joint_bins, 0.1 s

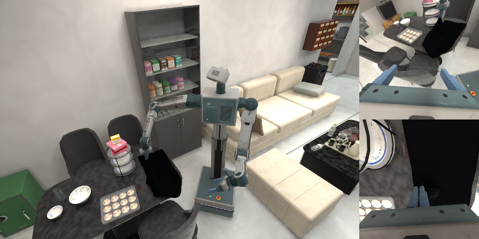R joints -27 72 94 64 -60 145, 367 -639 917, 8 -7 -99, -66 74 -10, 3. L joints 35 -4 78 54 -102 -90, 665 27 1099, 1 -83 -56, -94 19 -29, 110. Torso joints 915. Camera 1448 114 2162, -79 -28 -55, -28 96 -8

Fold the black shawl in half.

128 123 123 125 132 123 1 128 128 128 128 128 128 255 128
